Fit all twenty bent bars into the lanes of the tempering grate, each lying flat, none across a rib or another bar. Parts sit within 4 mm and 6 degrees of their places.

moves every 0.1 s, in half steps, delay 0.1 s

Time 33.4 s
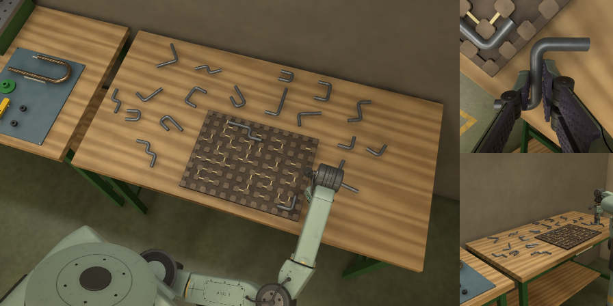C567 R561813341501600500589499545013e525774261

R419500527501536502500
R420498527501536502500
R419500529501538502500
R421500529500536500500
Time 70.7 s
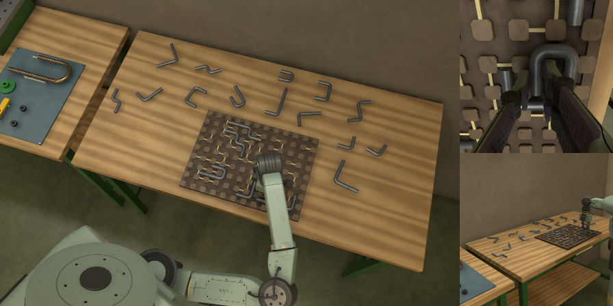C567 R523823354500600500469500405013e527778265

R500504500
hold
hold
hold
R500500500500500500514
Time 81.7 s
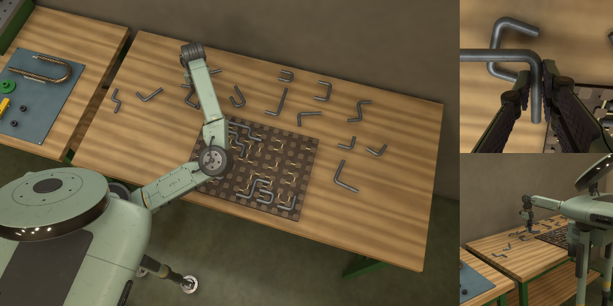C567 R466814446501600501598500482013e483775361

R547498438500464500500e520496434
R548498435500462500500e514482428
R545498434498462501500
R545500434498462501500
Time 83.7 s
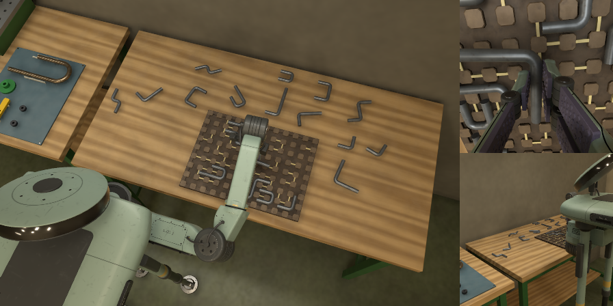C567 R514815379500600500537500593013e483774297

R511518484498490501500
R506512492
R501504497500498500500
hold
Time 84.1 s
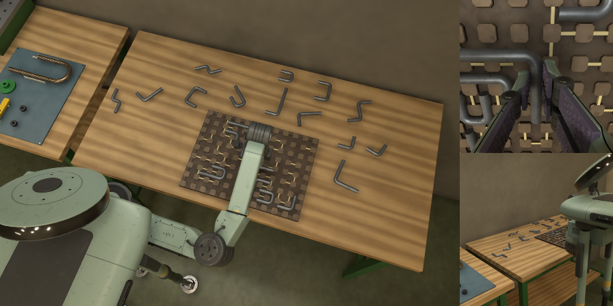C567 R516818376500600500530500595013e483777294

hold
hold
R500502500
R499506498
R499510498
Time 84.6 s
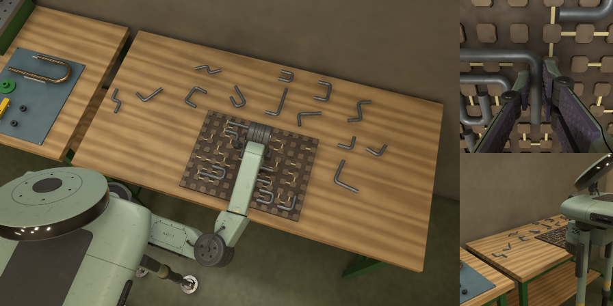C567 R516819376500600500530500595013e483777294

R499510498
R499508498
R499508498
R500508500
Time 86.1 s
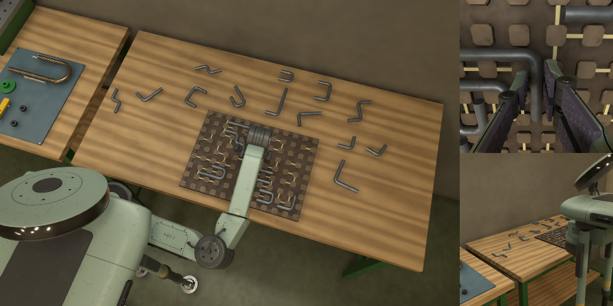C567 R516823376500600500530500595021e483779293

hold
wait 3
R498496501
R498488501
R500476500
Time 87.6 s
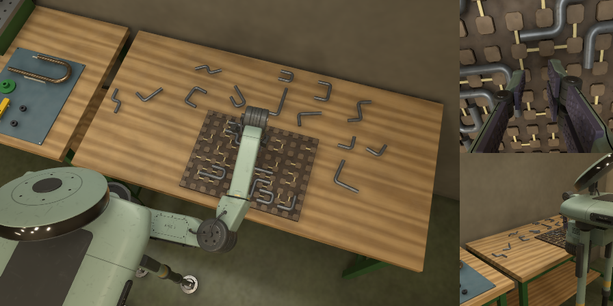C567 R513814389499600500543500590025e485773304

R484498592499528498503
R485500594499528498500
R485498594502528499500
R483498594502530499500
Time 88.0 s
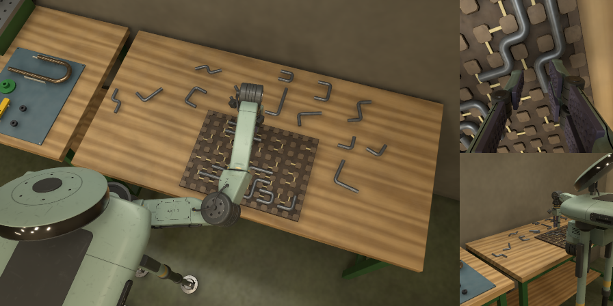C567 R510813410500600499561501579028e488770322

R483500594502530499500
R484502596502528499500
R485502594502528499500
R484504592501526497505
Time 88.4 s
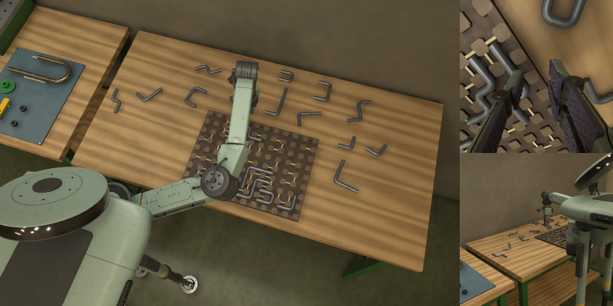C567 R506813430499600500577501564028e487769342

R485506587501526497500
R489510573502522499500
R491516560502518499497
R495522542501512497500
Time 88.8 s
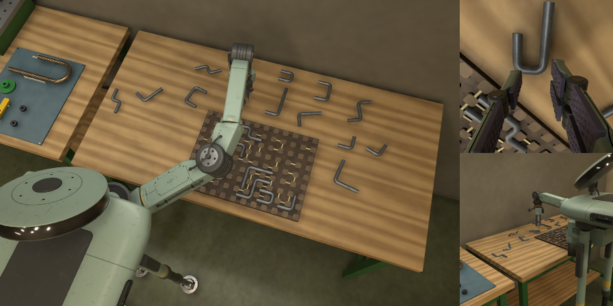C567 R503815449499600500588501547032e481771363

R499522528499506498500
R500514513500504500500
hold
hold
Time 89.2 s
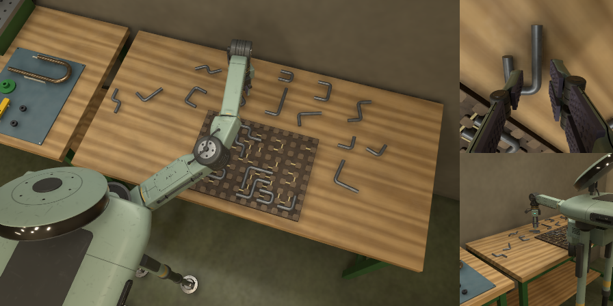C567 R503819453500600499590501544030e480773367

hold
R500506500500500500494
R501514502
R501522502
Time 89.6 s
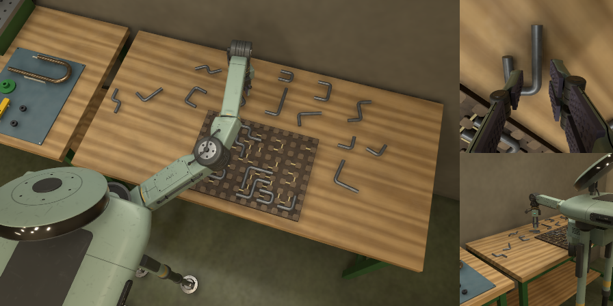C567 R503819453500600500590500544028e480773367

R500526500
R500524500
R500520500
R500514500
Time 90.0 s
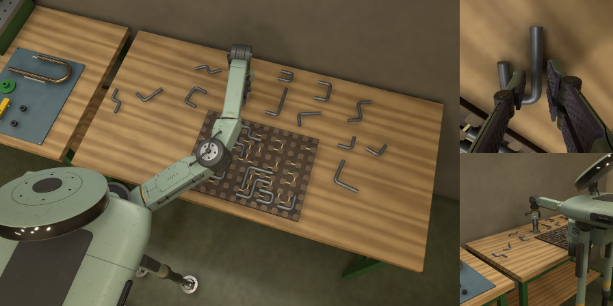C567 R503824453500600500590500544024e481775366

hold
R500502500
R500502500502500499476
hold
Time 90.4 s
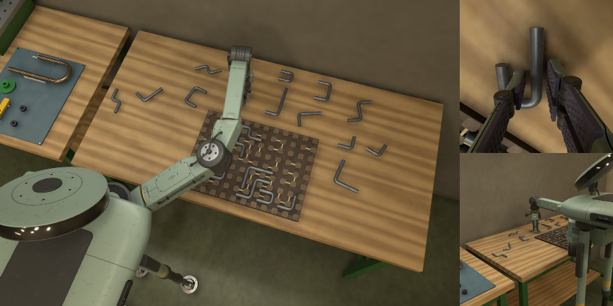C567 R503826453500600500590500544024e482776366

R502500499500500500500
hold
hold
hold
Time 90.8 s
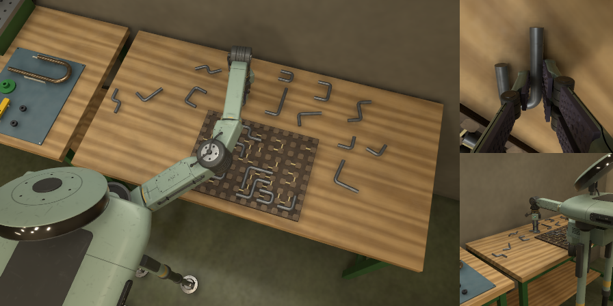C567 R503826453500600500590500544013e482776366

hold
hold
hold
hold
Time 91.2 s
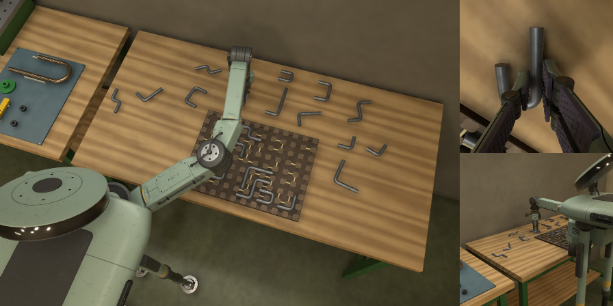C567 R503826453500600500590500544013e482776366

R500494500
R500486500
R498472501
R498464501
R496460499500496500500
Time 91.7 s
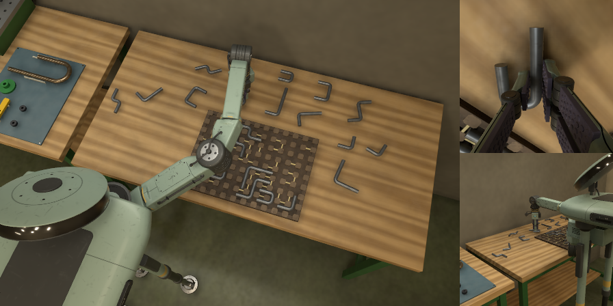C567 R503823453500600500590500544013e481775366

R494464496500492500500
R494470494500486500500
R492476490498480501500
R489484487498474501500
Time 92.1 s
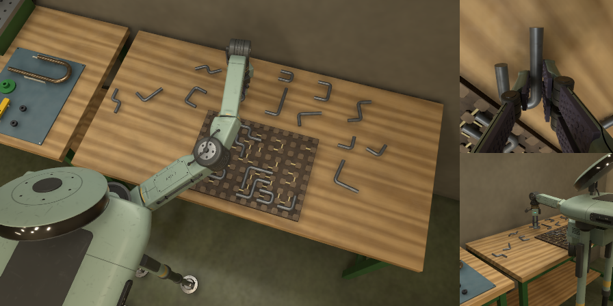C567 R502815452500600500586500551013e480771366

R486490484500468500500
R485494482500464500500
R483498482500462500500
R483500482499462503500
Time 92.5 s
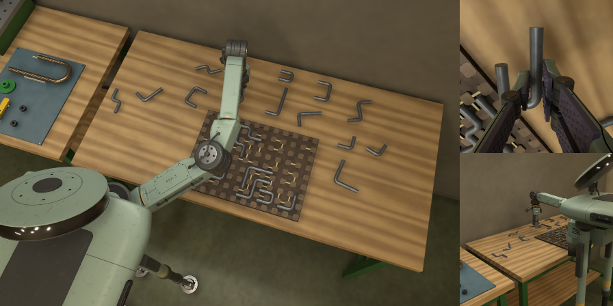C567 R499813449500600500573500568013e482770362

R483498480499462503500
R483498480500464500500
R482498483500464500500
R483498482498462501500
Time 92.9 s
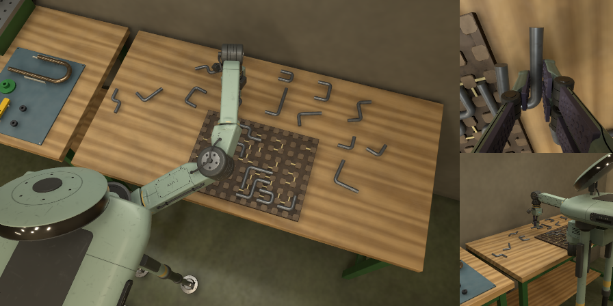C567 R495814445500600500551500586013e484770357

R483500482498460501500
R483500480500462500500
R483498480500462500500e503496478
R485498480498464501500
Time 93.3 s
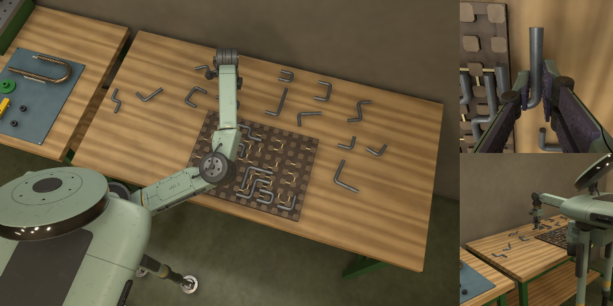C567 R491814441500600500524500597013e485771353

R483498482499462503500
R483500482501462502500
R483500480500462500500
R483498480500462500500
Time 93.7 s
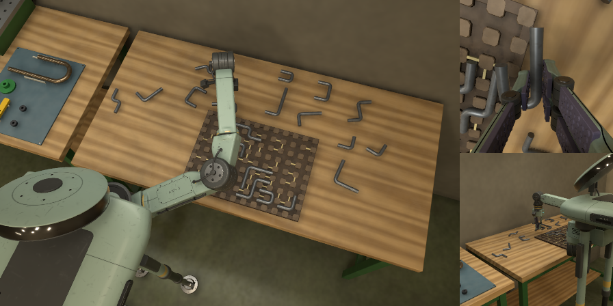C567 R488814437500600500492500600013e487772347

R483498482498462501500
R485500480498462501500
R485500480500462500500
R483498482500462500500
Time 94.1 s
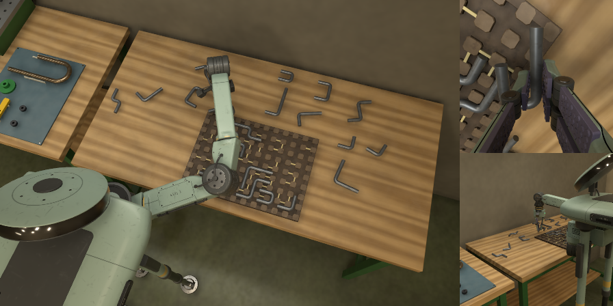C567 R484814433500600500467500594013e487772345

R482496485500462500500
R483498482500462500500
R483498480498462501500
R483498480498462501500
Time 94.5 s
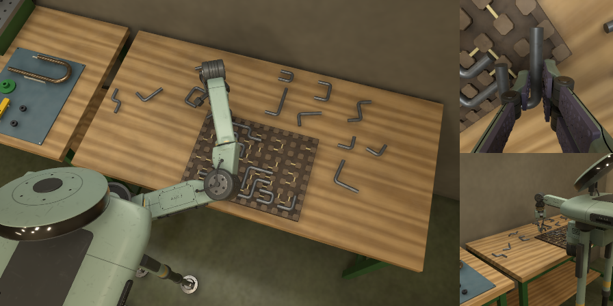C567 R480814428500600500438500579013e489775341

R483498482500462500500
R485500482500462500500e501498483
R485498482500464500500e495478479
R483498482500464500500
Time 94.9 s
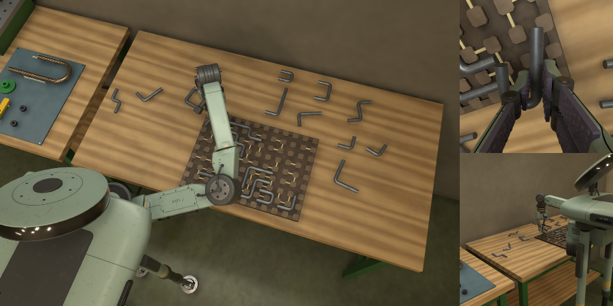C567 R477814425500600500421500561013e489775338

R483502482500466500500
R485508486498470501500
R488512489498476501500e502506493
R491516492500484500500
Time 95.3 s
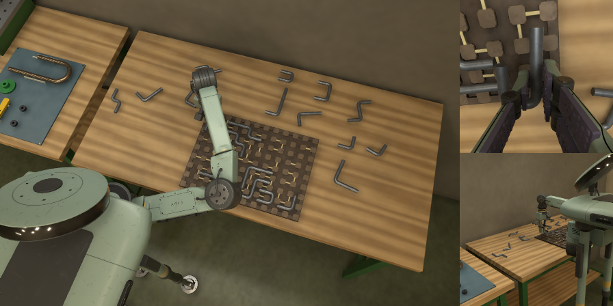C567 R473815421500600500407500536013e489775335

R496518495500490500500
R497512497
hold
hold
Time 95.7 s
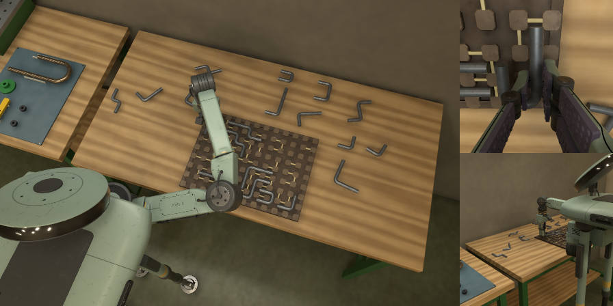C567 R472818420500600500405500530013e490776334

hold
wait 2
R502500499
hold
hold
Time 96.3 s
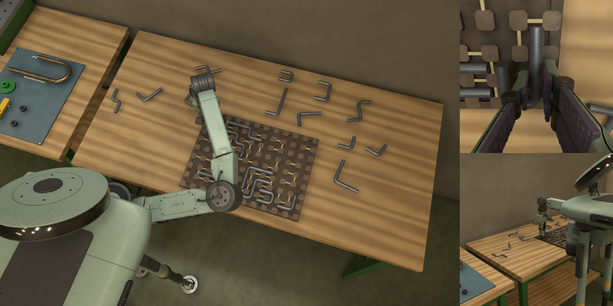C567 R473818420500600500405500530013e490776334

hold
R500500500
R502504499
R502508499
R502508499
R502508499
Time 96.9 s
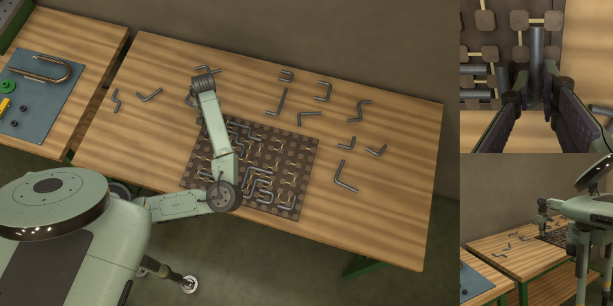C567 R473819420500600500405500530013e490777334

R502508499
R500508500
R500508500
R500508500
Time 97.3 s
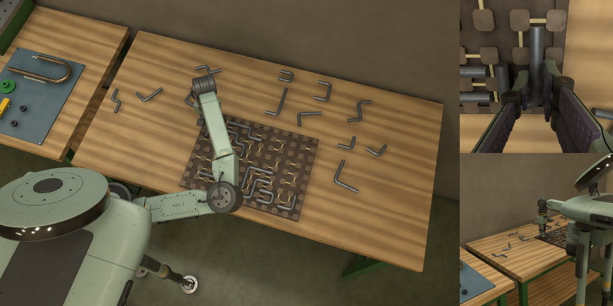C567 R473821420500600500405500530013e490778333

R500508500
R500506500
R500504500
R500502500
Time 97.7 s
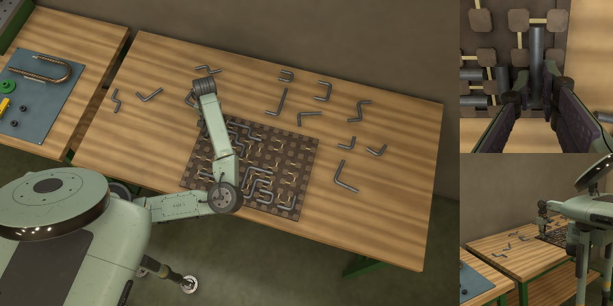C567 R473823420500600500405500530013e491779333

hold
hold
R500500500500498500514
R500500500500498500508
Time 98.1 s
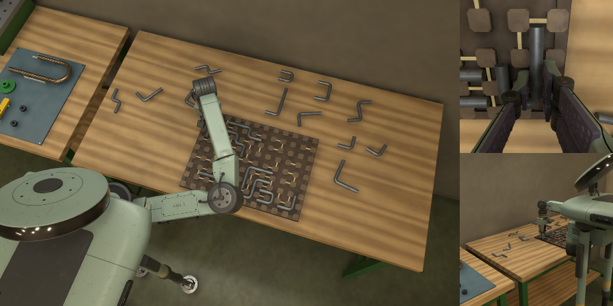C567 R473824420500600500405500530013e491779333

hold
hold
hold
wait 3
R500494500
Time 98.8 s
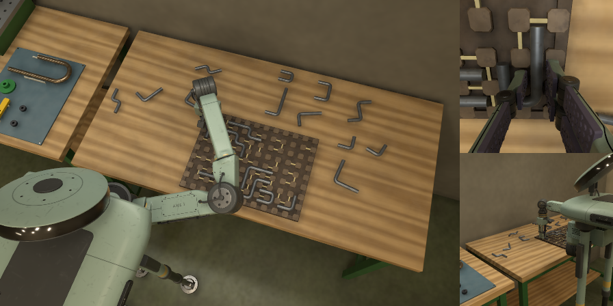C567 R473824420500600500404500530021e491779333

R501488502
R501476502
R498466501500502500504
R491466505
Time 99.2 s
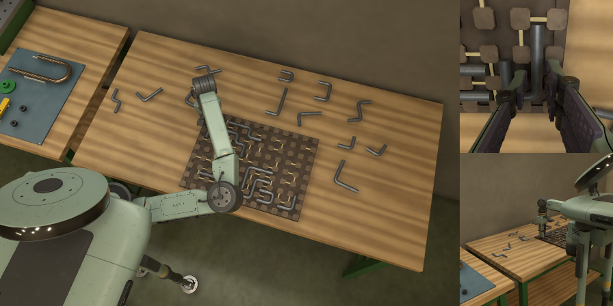C567 R473820420500600500404500530021e490778334

R482474510500504500503
R468480519500508500500
R456484525500512500500
R439492533500516500500
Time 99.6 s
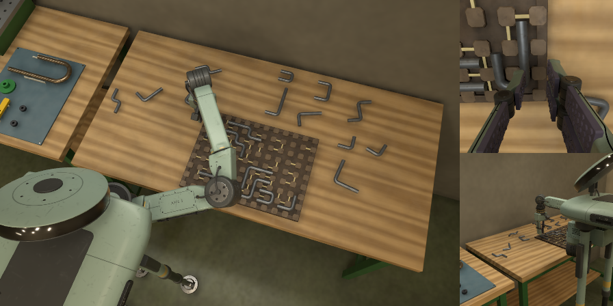C567 R468814423500600500406500534024e489774337

R427496539500520500504
R420498544500522500500
R416498545500522500504e476472561
R413496548500522500500
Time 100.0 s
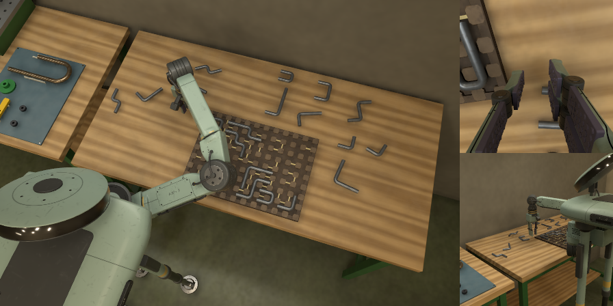C567 R450813433500600499413501550029e484768352

R412496551503522501500
R414500552503522501500
R416502552500522500500e464500575
R417504547500520500504e467516577
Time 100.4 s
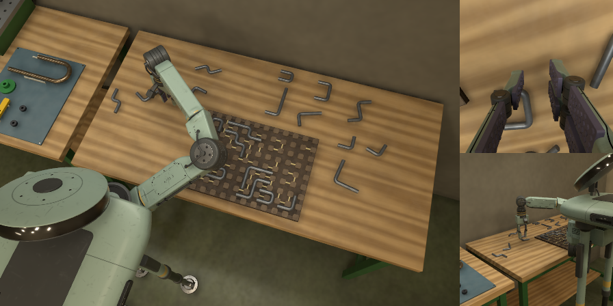C567 R431813445500600499423501564029e476765368

R422508543501520502500
R434510537503516501496
R444512529502514499500
R461518522502510499500
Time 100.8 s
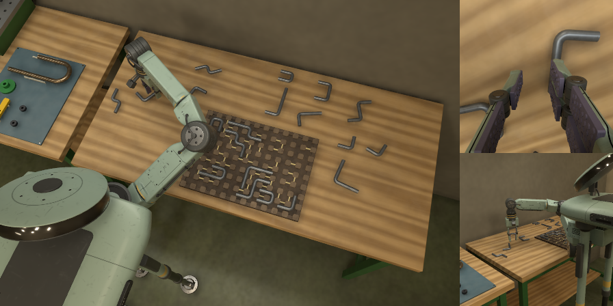C567 R417815452500600500431500572029e470766379

R475522515501506502500
R489514506501502502500
hold
R500500500
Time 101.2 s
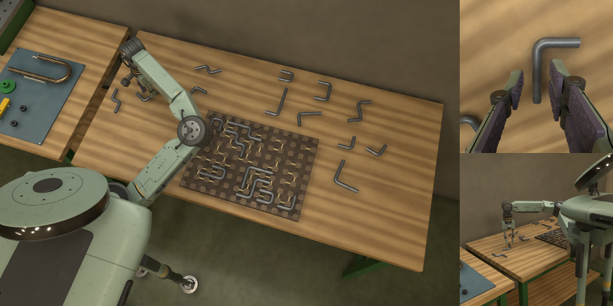C567 R412818455500600500434500575029e467767383

hold
R500502500
R500508500
R498516501
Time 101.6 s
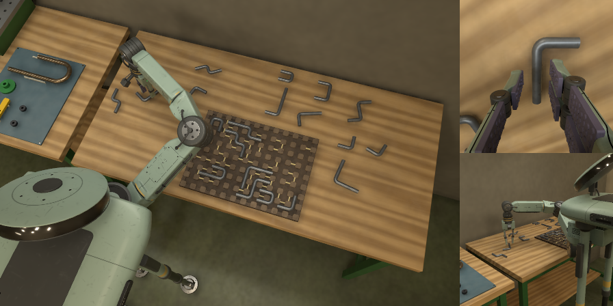C567 R412819455500600500434500575030e467768383

R498524501
R498528501
R500526500
R500520500
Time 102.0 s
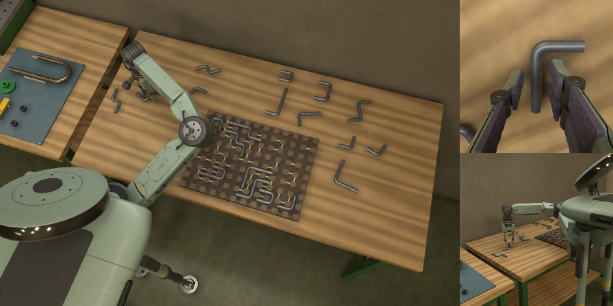C567 R412824455500600500434500575029e468770384

R500514500
R500508500
hold
hold
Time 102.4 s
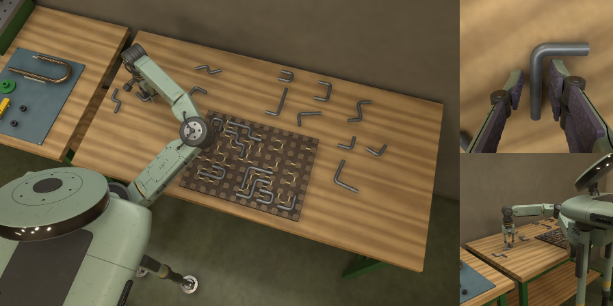C567 R412826455500600500434500575029e468771384

R500500500500500500470
hold
hold
hold
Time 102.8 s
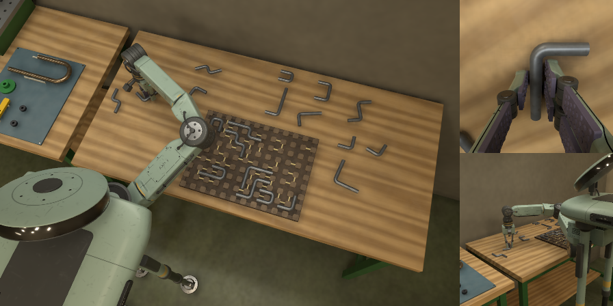C567 R412826455500600500434500575013e468771384

hold
hold
hold
hold
